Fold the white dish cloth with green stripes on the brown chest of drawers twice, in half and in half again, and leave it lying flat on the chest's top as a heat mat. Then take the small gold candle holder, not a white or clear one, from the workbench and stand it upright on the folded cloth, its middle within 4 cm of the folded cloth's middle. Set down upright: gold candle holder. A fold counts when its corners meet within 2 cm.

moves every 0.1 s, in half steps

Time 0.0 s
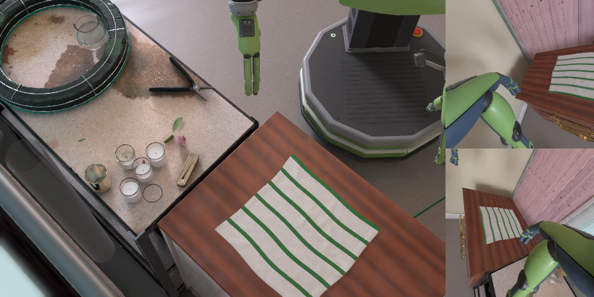C564 R506780445500600500501500400118t515472641i523610644m506610644e541674541 L610784398500600500499500600118t515527641i523390644m506390644e664690495

R502498502 L502498502
R502496502
Re502506502 L502496502e502506500
Re503514506 Le504512501
Re506522511 Le508520503
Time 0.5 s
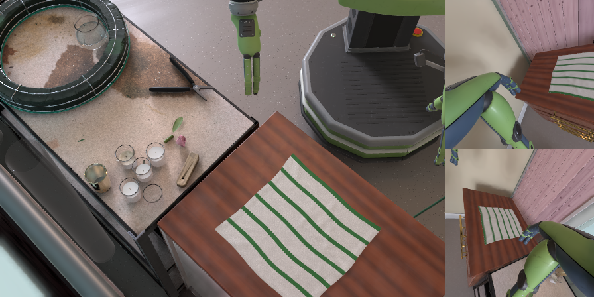C564 R506780445500600500501500400118t515472641i523610644m506610644e541674541 L610784398500600500499500600118t515527641i523390644m506390644e664691495

Re508530515 Le511526505
Re510536517 Le513532504
Re513542518 Le513538506
R501496504e513546518 Le515542506
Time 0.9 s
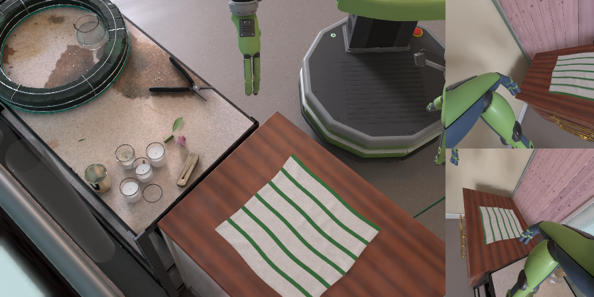C564 R506780445500600500501500400118t515472641i523610644m506610644e543680544 L610784398500600500499500600118t515527641i523390644m506390644e666695496

Re513550518 Le513544506
Re511550519 Le513546506
Re510550517 Le513546506
R502498502e510548515 Le511546505
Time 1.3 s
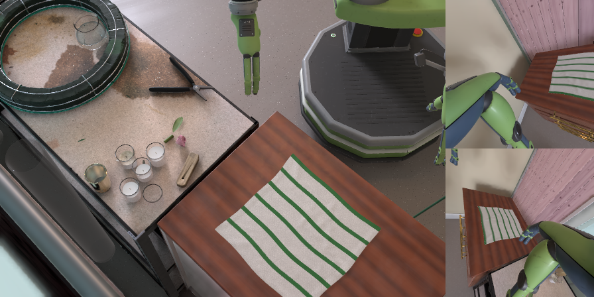C564 R506780445500600500501500400118t515472641i523610644m506610644e545687547 L610784398500600500499500600118t515527641i523390644m506390644e668702497

Re508544513 Le509542505
Re507540509 L502498502e507536503
Re505532507 Le505530503
hold
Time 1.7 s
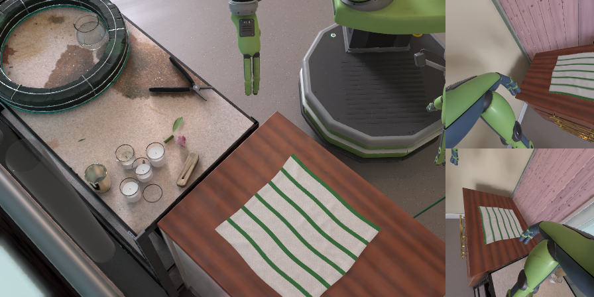C564 R506780445500600500501500400118t515472641i523610644m506610644e546694549 L610784398500600500499500600118t515527641i523390644m506390644e669708498

R502498502 L502500502
hold
hold
R510512486500498500500t500503501i500496500m500496500 L492510517497496505500t500497501i500504500m500504500
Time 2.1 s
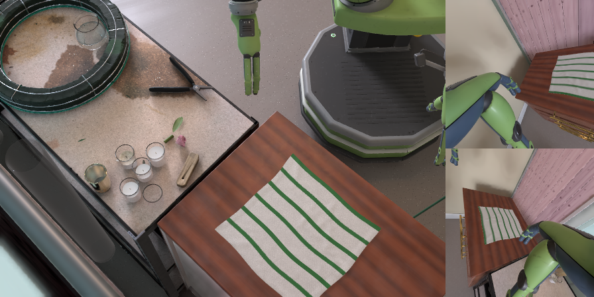C564 R506780445500600500501500400118t515472641i523610644m506610644e546695549 L610784398500600500499500600118t515527641i523390644m506390644e669709498

R520526467500494500500t500509502i500491500m500491500 L482520533495490507500t500491502i500509500m500509500
R532546441500488500500t500510502i500488500m500488500 L469532551492484511500t500490502i500512500m500512500
R541560421500484502500t500509503i500488500m500488500 L462542560490478514500t500491503i500512500m500512500
R550572408500482502500t500511501i500488500m500488500 L459546566488476516500t500490501i500512500m500512500
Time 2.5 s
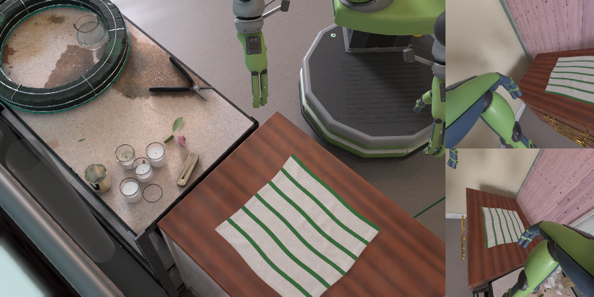C564 R511787435500600501507501400097t515484644i523595644m506596644e543696543 L605789405494600495490504599097t515516644i523405644m506404644e666707503

R553576404502482502500t500510500i500488500m500488500 L457548571486476516500t500491500i500512500m500512500
R556578399502482500500t500506499i500488500m500488500 L458548573486476516500i500512500m500512500
R556578399500482500500t500504500i500488500m500488500 L456548573486476518500t500496499i500512500m500512500
R554580399500482500500t500503498i500495500m500495500 L456548571488476518500t500497498i500505500m500505500
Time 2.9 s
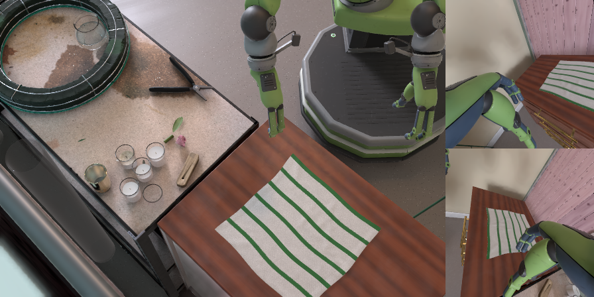C564 R519800420500600502517502401074t515491645i523580644m506581644e538702527 L597797415486598487476510597075t515510644i523420644m506419644e657706515

R556580399500480502500t500509499i500495500m500495500 L456548571488474518500t500491500i500505500m500505500
R554578399500480502500t500508501i500497500m500496500 L456548571488474516500t500491501i500503500m500503500e428522575
R556578397500480502500t500509501 L456548571486474516500t500491501m500503500e426528577
R554578397500482500500t500502501i500497500 L456548571486476516500t500501500m500501500e426534579
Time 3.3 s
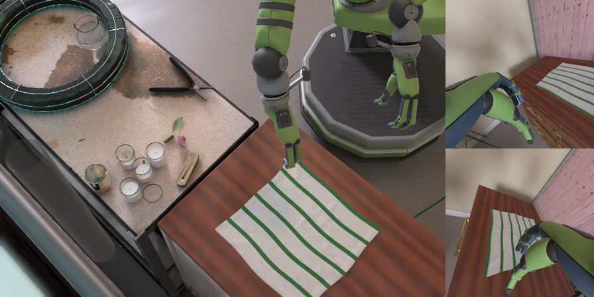C564 R528813403499600503528503404061t515501645i523577644m506576644e535710510 L590805425480595478462513592061t515499645i523423644m506423644e646708526

R552582400500482500500t500510502i499492499m500496499 L456550573486476516500t500494501i500506499m500503499
R543588407500486500500t500504501i500501500m500501500 L456550573488476516500t500497500i500501500m500501500
R531592419498490500500t500507501i500498499m500499499 L456548571488476516500i500499500
R517584437498494500500t500499499i501504500m500502500 L460542562490478514500t500497501i500499500m500501500
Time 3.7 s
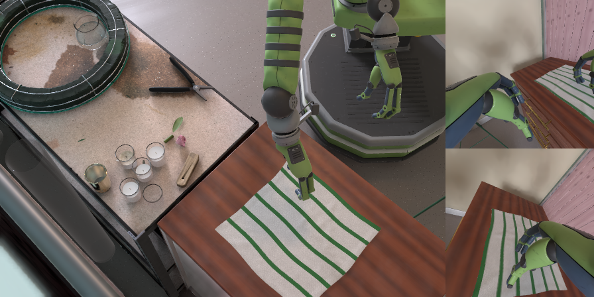C564 R534827389499600504535504406052t515507646i523574643m506575643e534722493 L582812436475592469449515585056t515496646i523425644m506424644e634714539

R510570454 L467536553490482512500t499499500i500499500m500499500
R504544473m500501501 L481522535493488507500i500499500
L491512520
hold
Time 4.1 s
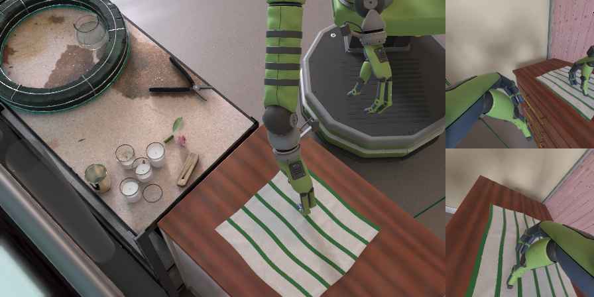C564 R535834384499600503536503407056t515505646i523576643m506576644e533729486 L578816441473589464443516581056t515495646i523424644m506423644e628719547

hold
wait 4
R503494504 L503496504
hold
hold
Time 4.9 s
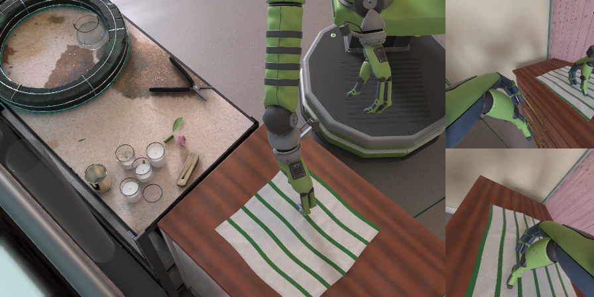C564 R535834384499600503536503407056t515505646i523576643m506576644e533729486 L578816441474589464443516581056t515495646i523424644m506423644e628720547

hold
hold
R502512502
R500526500
R500538500
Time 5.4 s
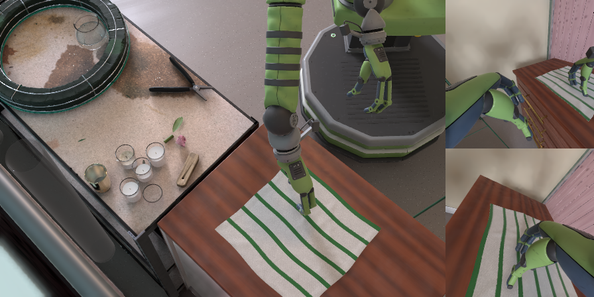C564 R535836384499600503536503407056t515505646i523576643m506576644e532730486 L578816441474589464443516581056t515495646i523424644m506423644e628719547

R500536500500502500500
R498524512
R496512527
R489510550
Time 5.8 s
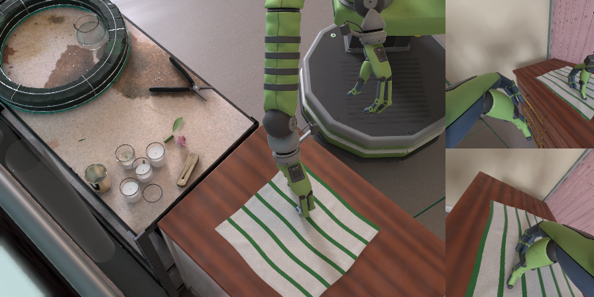C564 R535839385499600502535502406055t515506646i523576643m506576643e531731486 L578816441474589464443516581056t515495646i523424644m506423644e628719547

R484510569502502502500t500499500
R482510583i499500501m500501500
R481510592502502500500
R479510594502502500500t500499500
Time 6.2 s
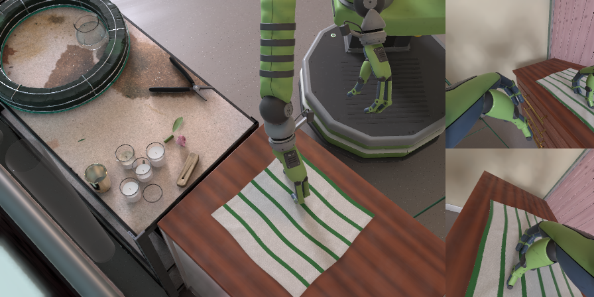C564 R532839395499600502534502406057t515505646i523577644m506577643e528727493 L578816441474589464443516581056t515495646i523424644m506423644e628720547

R479510592
R483510581
R487506568m500499500 L500498500
R493488548504502499500i501498501 L490504485504498501500
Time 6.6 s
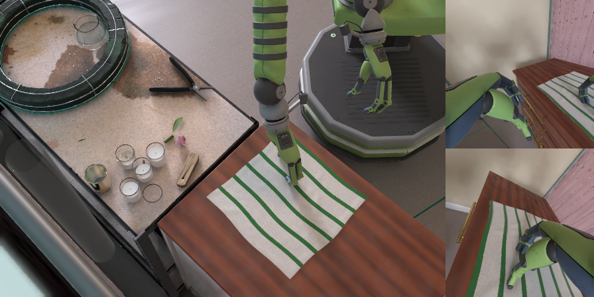C564 R529839407499600502533502406057t515505646i522578644m506577643e524723502 L578816441474589464443516581056t515495646i523424644m506423644e628720547

R493466523502500502500 L475510469508496499500
R486446486497494507500i501498500 L460516449512492498500
R475438451492486513500i500500499 L449520439514492498500
R461452423487478520500 L444524431516490498500
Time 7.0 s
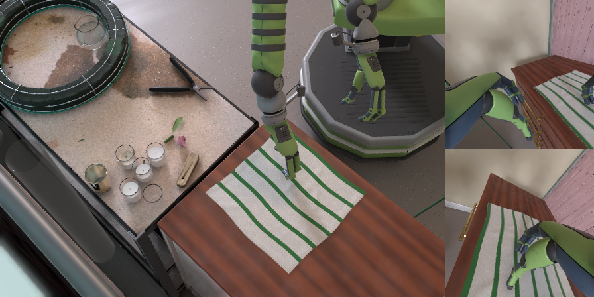C564 R526833407496600501535502407056t515505646i524575644m506576643e525720505 L573819435476591468441512580056t515495646i523424644m506423644e626723537

R452472404483472525500 L442526430516490498500
R447486394480470529500 L441526428516490498500
R446494390478468529500 L441526428516492498500
R444496391478468529500 L441526428516492498500
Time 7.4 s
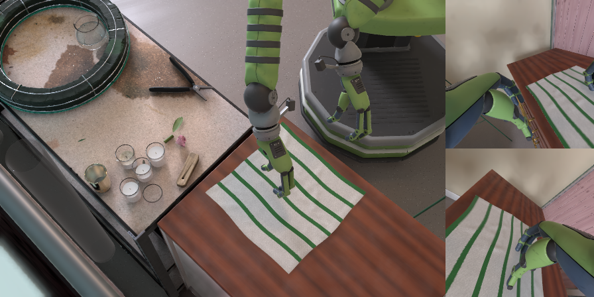C564 R518830390483598490550499413057t515505646i523576644m506576643e523727498 L564823423479594474437507577056t515495646i523424644m506423644e622733520

R444498393478468529500 L442526430516492498500
R447498398480470527500 L446528433514492498500
R452500406481472525500 L451530438514492500500
R461512427485478520500 L463538455510494501500
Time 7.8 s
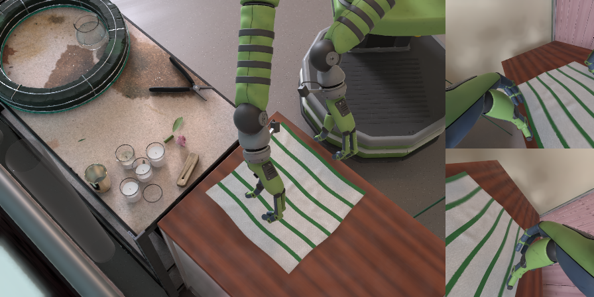C564 R509830373472593475564499423057t515505646i523576644m506576643e520738490 L555828412482597482433502574056t515495646i523424644m506423644e619751504

R475530453 L478546473
R487534478 L490542489
R497524492496498503500 L498526498
hold
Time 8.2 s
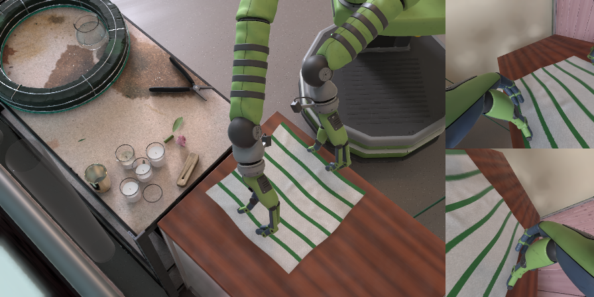C564 R505834366469590470568499427057t515505646i523576644m506576643e518746486 L552835409482597484432499573056t515495646i523424644m506423644e618763499

hold
L502500502500500500500
hold
hold
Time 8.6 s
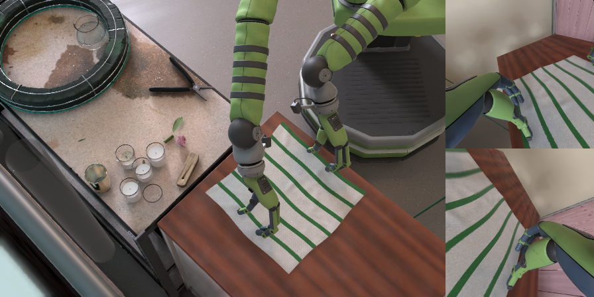C564 R505835366469590469568499427057t515505646i523576644m506576643e518746486 L552835409482597484432499573056t515495646i523424644m506423644e618764499

hold
R502498500 L502500502495500505500
R504502497500498500500 L505502503487498510500
R505504495 L507506505478496517500
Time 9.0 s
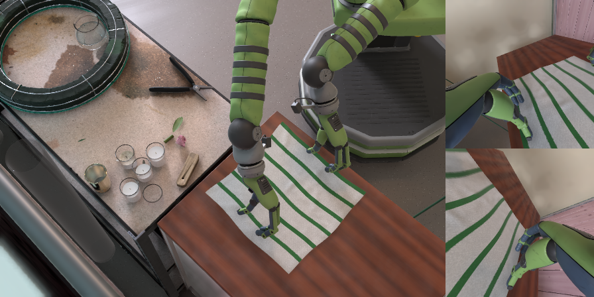C564 R505835366469590469568499427057t515505646i523576644m506576643e518747486 L552836409480596482432499573056t515495646i523424644m506423644e618762500

R507508495 L511508505471496522500
R507508495 L511512507471496524500
R505510495500498502500 L511512505473496522500
R503516495 L509518505482498517500
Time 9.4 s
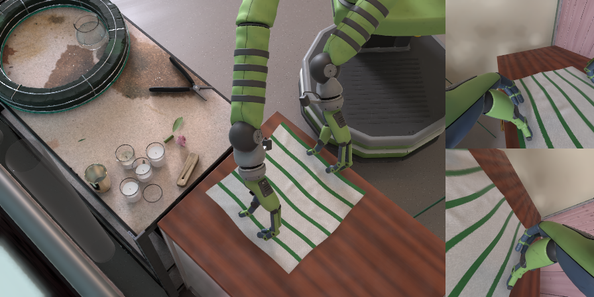C564 R506837365469590469569499428057t515505646i523576644m506576643e518748484 L552837408470590468430502572056t515495646i523424644m506423644e616754509

R504522497 L507522503489498510500
R504520499 L504520501
R502512502
R501510504500500500500i500502501 L502510502500500500500
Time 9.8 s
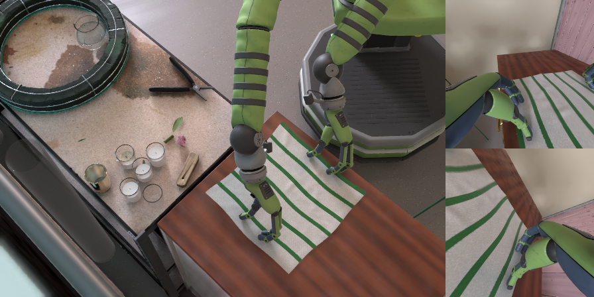C564 R506839364469590469570499428056t515505646i523574643m506576643e518750484 L553839408466586463430503571056t515495646i523424644m506424643e614754512

hold
Ri501503501 Lm500500502
Rt500501500i501504502
Rt500505500i501497501m500495500 Lt500495500i500505500m500504501
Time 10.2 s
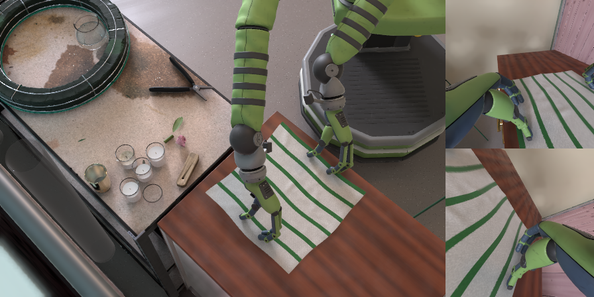C564 R506839364469590468570498428056t515505646i522574643m506576643e517750484 L553839408466586463430503571056t515495646i523424644m507424643e614754512

hold
Rt500505500i501496500m500495500 L500508502t500495501i500505500m499504501
Rt500505500m500495500 Lt499495500i500505500m499504501
Rt500505500i501496500m500495500 Lt499495500m499504501
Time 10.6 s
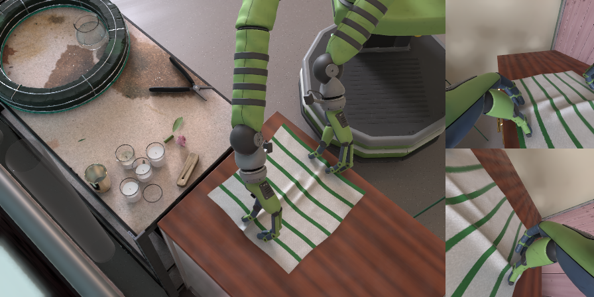C564 R507839364470590468570498428044t515512646i523572643m506570643e517750484 L553839408466586462430503571046t515489646i523430644m507426643e614754512

Rt500505500m500495500 Li500505500
Rt500505500m500495500 Lt500495500i500505500m499505500
Rt500505500m500495500 L501510504500500500500t500495500
Rt500505500m500495500 Lt500495500i500505500
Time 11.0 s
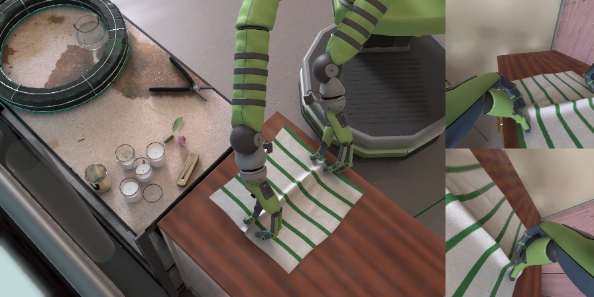C564 R507839364470590468570498428034t515519647i523572643m506563643e517750484 L553839408466586462430504571035t516482647i523436644m507429643e614754512

Rt500505500i500501501m500495500 L501508504500498500500t499495500i500505500m499504501
Rt500505500m500495500 L501508504500498498500t499495500i500505500
R497510507500498500500t500505500m500495500 L499508504500496498500t499495500i500505500m500504501
R497510505500498498500t500505500m500495500 L499508504497496496500t500495500i500505500m500505500
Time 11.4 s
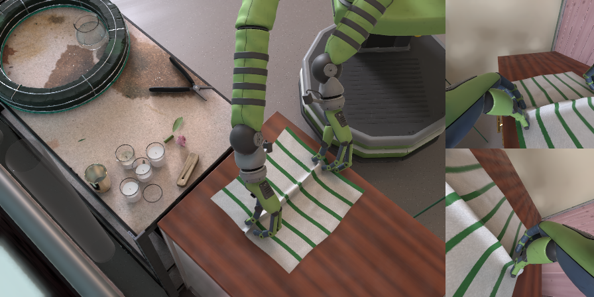C564 R507839364470590468570497428025t514525647i522573643m506557644e517750484 L553839408468586461429505570025t515477647i523442644m507431644e613755513

R497510507497496496500t501505500m500495500 L497508507497496494500t500495500i500505500
R497508507495496497500i501500500m500495500 L499508506495494493500i500505500m499505500
R497508507493494495500t501504499m500495500 L499508506493492491500t499495499i500505500m499504500
R497506507491492491500t500504499i501500500m500495500 L499506506488490488500i500505500m500504500
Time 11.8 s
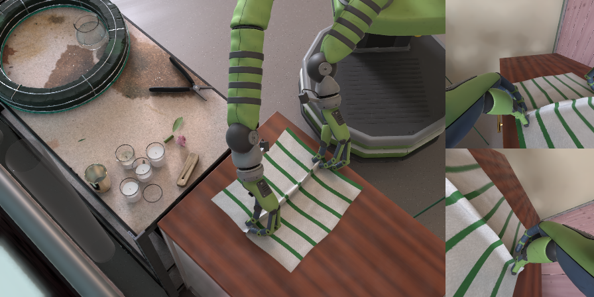C564 R506839364473589464571494430018t515529646i523574644m506550644e514752486 L552839408471586458427509568015t516473646i523449644m506436643e612758514

R497504507488490488500t500505499m500495500 L497504507484486484500t499495500i500505500m500504501
R497502507486488484500t501505499m500495500 L497502505481484480500t499495500i500505500m500504501
R495502507483488482500t501505499m500495500 L495504507477480477500t499495499i500506499m500505500
R497500507484488484500t501501500m500494499 L497506507479482479500i500506499m500506499
